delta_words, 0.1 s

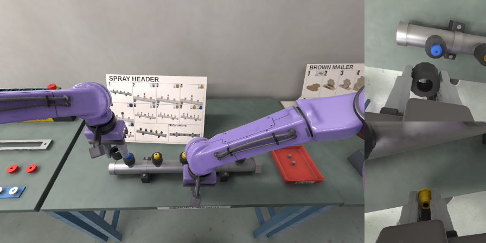R 51 570 233, 0 100 -1, 100 0 -1, 18. L -205 442 295, 0 100 0, 100 0 0, 36. Base. Head 0 46. Camera 624, 0 72 70, 100 0 0

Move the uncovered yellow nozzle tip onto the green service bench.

R down 26 tipaway 0 close 18 L right 0 close 36 B500500500
